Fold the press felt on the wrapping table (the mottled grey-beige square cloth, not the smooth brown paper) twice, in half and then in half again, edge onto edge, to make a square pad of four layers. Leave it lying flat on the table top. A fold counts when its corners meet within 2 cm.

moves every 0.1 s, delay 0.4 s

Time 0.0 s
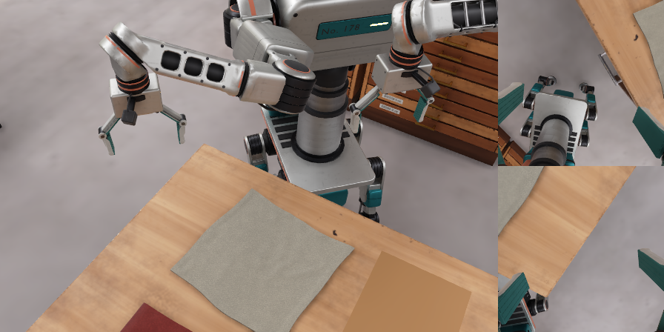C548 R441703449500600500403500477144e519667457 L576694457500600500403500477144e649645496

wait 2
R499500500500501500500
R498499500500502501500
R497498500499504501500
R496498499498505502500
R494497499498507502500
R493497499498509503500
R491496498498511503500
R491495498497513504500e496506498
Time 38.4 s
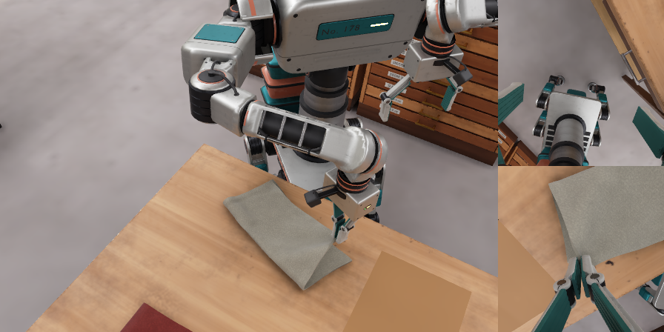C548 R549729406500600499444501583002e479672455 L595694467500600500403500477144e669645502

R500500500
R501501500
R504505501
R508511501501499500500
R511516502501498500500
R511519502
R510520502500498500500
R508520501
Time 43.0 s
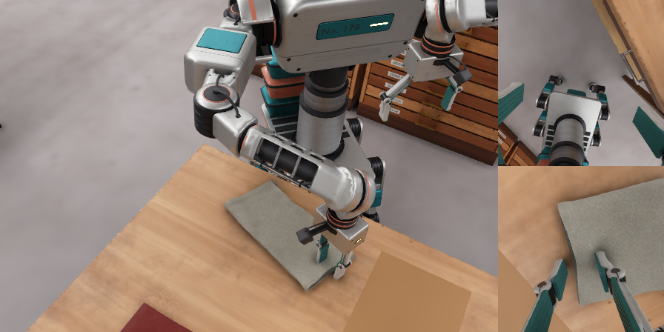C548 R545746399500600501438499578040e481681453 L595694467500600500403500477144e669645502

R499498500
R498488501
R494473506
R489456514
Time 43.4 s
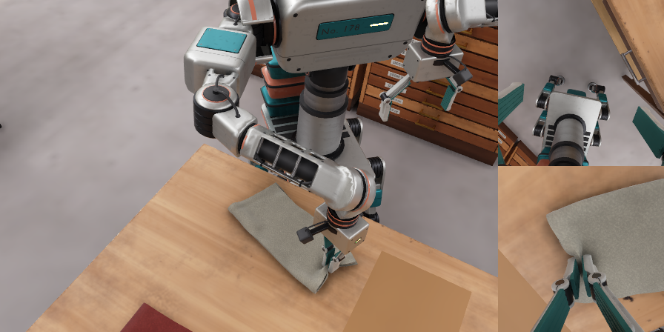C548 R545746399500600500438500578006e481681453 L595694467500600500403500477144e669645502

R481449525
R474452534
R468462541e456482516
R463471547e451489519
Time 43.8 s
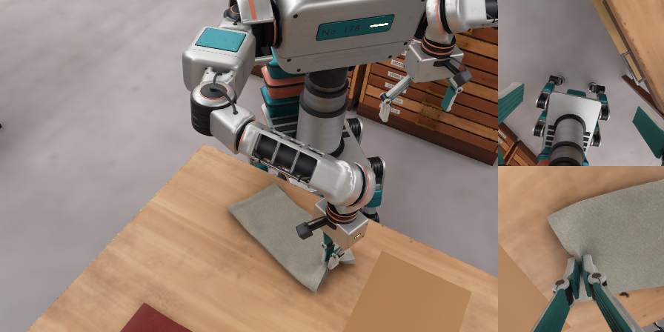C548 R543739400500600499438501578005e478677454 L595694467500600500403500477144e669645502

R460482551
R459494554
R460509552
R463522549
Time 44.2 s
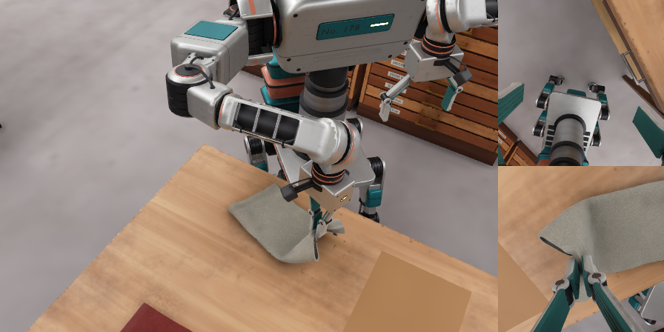C548 R534724413500600498438502578005e463670460 L595694467500600500403500477144e669645502

R469530540
R477531529
R486524518
R494514509
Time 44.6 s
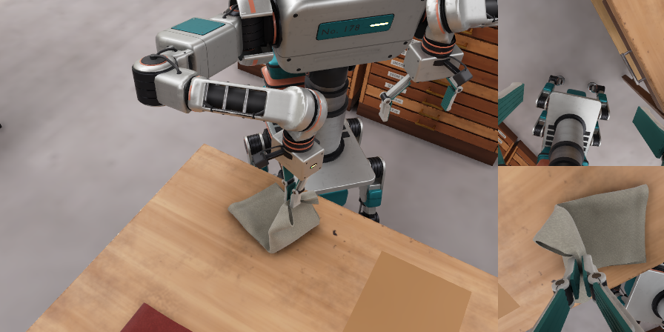C548 R520725431500600498438502578005e445672469 L595694467500600500403500477144e669645502

hold
hold
hold
hold
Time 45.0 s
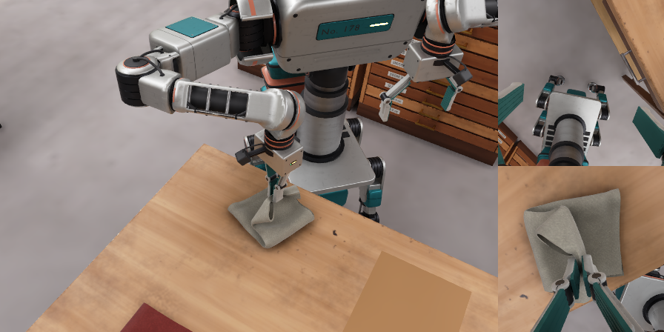C548 R514734439500600499438501578005e437677473 L595694467500600500403500477144e669645502

R497504503501500500500
R494508507
R492513509
R492516509
R494517506
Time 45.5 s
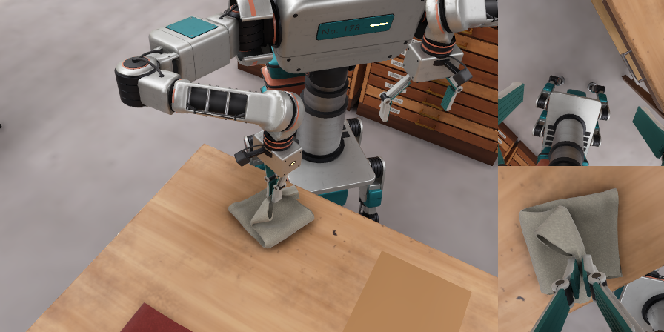C548 R514734439500600500438500578005e437677474 L595694467500600500403500477144e669645502

R497516504500500500524
hold
R499505501
hold
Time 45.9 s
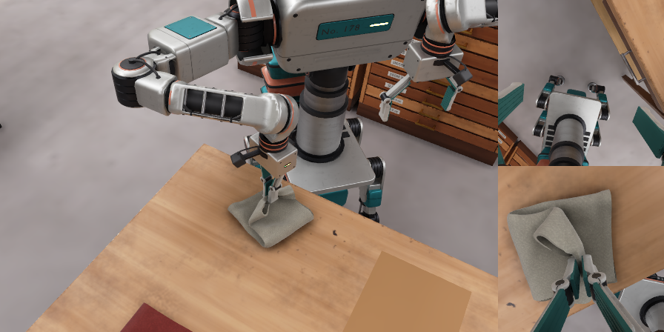C548 R511739442500600500438500578005e434680476 L595694467500600500403500477144e669645502

R499499501
R499491501500499500503
R499481502500499500506
R500470503
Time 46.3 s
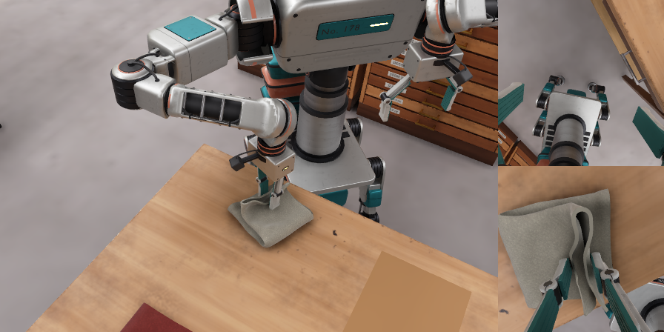C548 R511742443500600500438500578030e434681476 L595694467500600500403500477144e669645502

R502463503500500500540
R507458501501500501540
R511456500501500501540
R516455498501500501540
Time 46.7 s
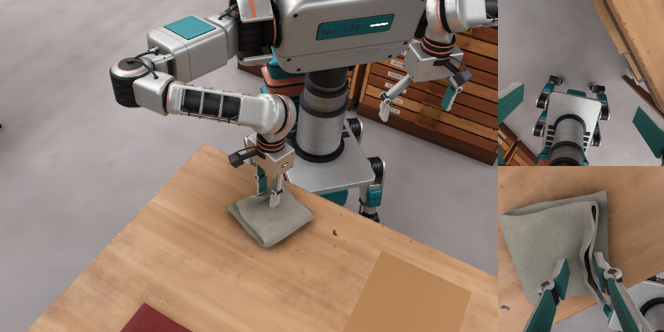C548 R511737443500600500437500578036e433678477 L595694467500600500403500477144e669645502

R519456498500500500540
R518462497500500500540
R514471497500500500516
R508483499
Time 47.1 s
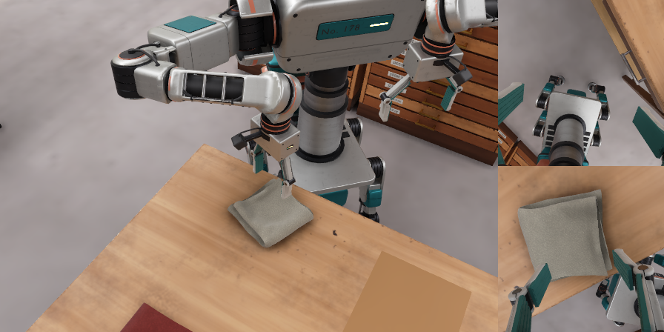C548 R514722443500600501437499578102e437671475 L595694467500600500403500477144e669645502

hold
hold
hold
hold
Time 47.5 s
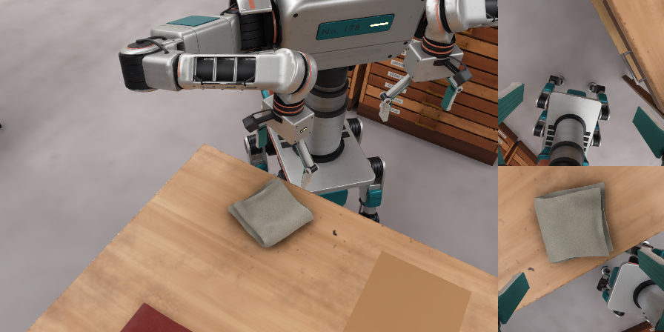C548 R519711442499600501437499578143e443665472 L595694467500600500403500477144e669645502

R493506498500500500483
R486513496500500500460
R475523493500501500460
R468530491500501499460
R462535490
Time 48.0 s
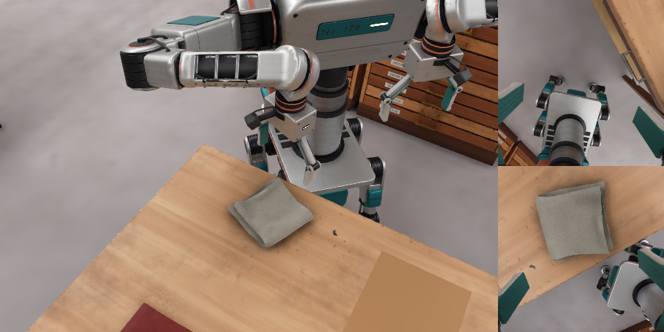C548 R519710442500600501437499578143e443665472 L595694467500600500403500477144e669645502

R460538490499500500500
R461540490
R464541491499500500460
R473542493499500500460
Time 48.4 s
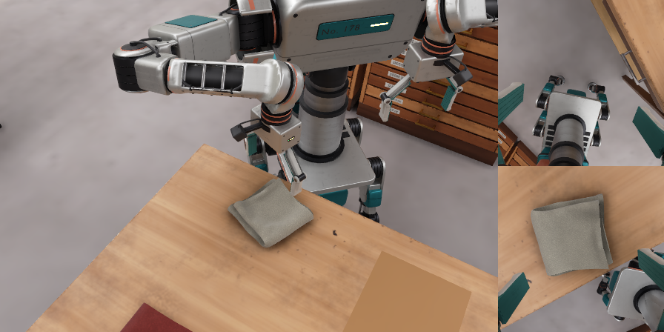C548 R509720440500600501438500578143e435670477 L595694467500600500403500477144e669645502

R482540496500500500460
R492534498500500500460
R497526499500500500460
R499515500499500500468
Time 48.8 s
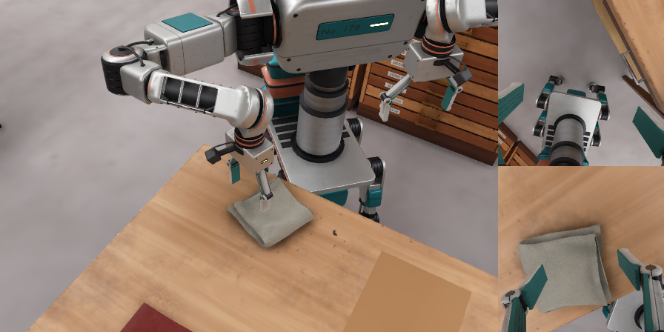C548 R497734437501600500438500578087e427678484 L595694467500600500403500477144e669645502

R500507500
R500502500
hold
hold
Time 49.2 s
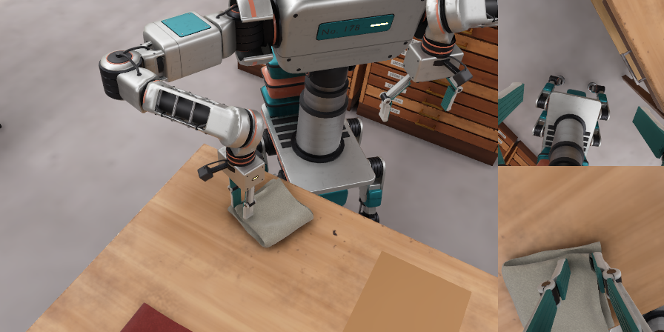C548 R494744436501600500438500578015e425681485 L595694467500600500403500477144e669645502

R500492500
R500482501501500501504
R504470502
R509463503501500501540
R517460506500500500540
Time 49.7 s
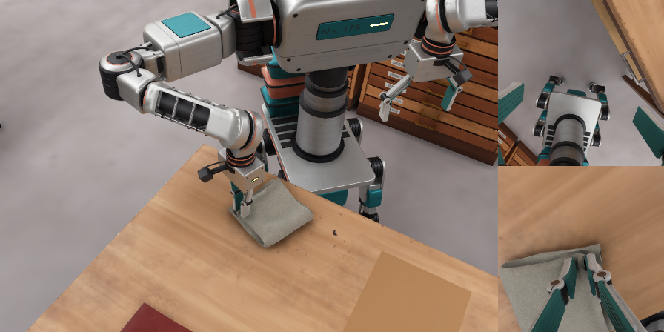C548 R494744436501600499438501578016e425682485 L595694467500600500403500477144e669645502

R523461509500500500540
R530462511500500500537
R533463513501500500540
R535463513501500500535
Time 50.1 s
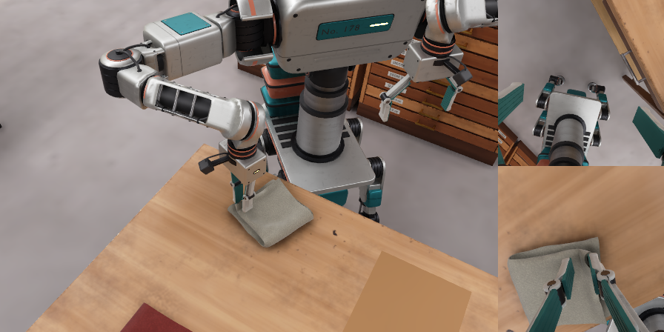C548 R496734437500600500438500578047e427677483 L595694467500600500403500477144e669645502

R534465513501500500535
R529471510500500500500
R521479508
R512488505
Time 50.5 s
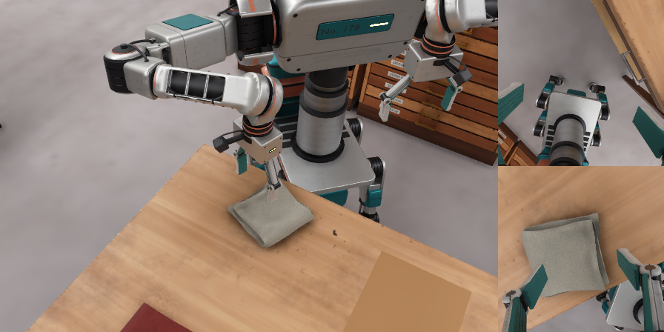C548 R506721441500600500438500578118e434671478 L595694467500600500403500477144e669645502

hold
hold
hold
hold
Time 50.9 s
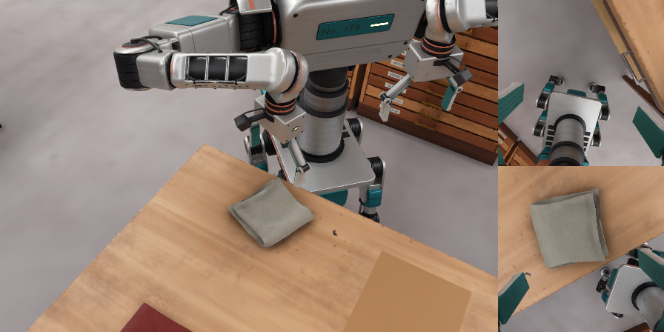C548 R515711444500600500438500578144e440666474 L595694467500600500403500477144e669645502

hold
hold
hold
hold
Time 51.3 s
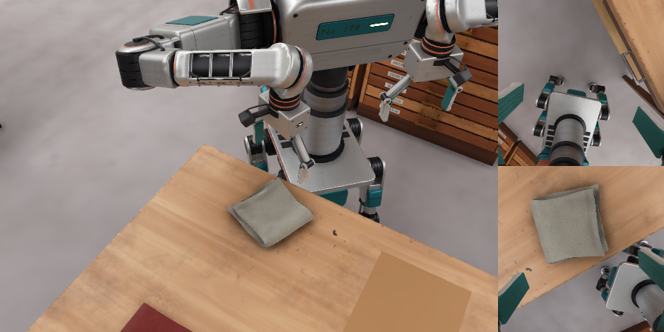C548 R516710444500600500438500578144e440666474 L595694467500600500403500477144e669645502

hold
hold
hold
hold
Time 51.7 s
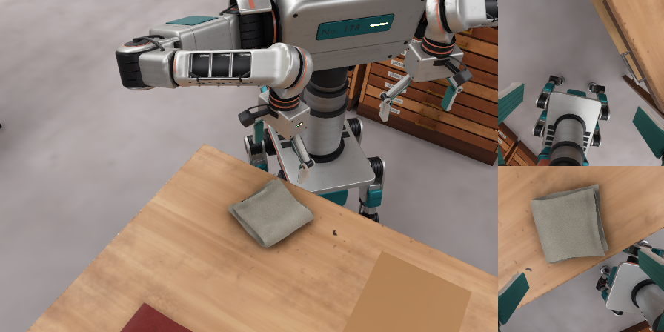C548 R516710444500600500438500578144e440666474 L595694467500600500403500477144e669645502

hold
hold
hold
hold
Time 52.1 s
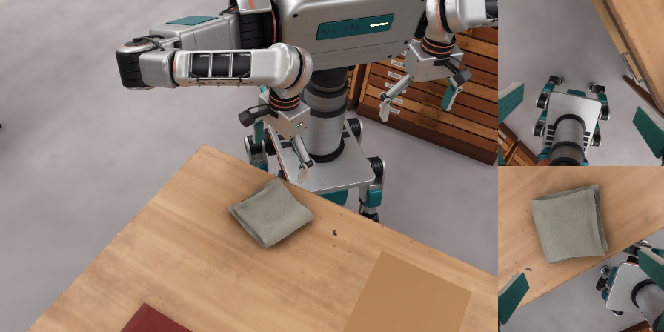C548 R516710444500600500438500578144e440666474 L595694467500600500403500477144e669645502

done
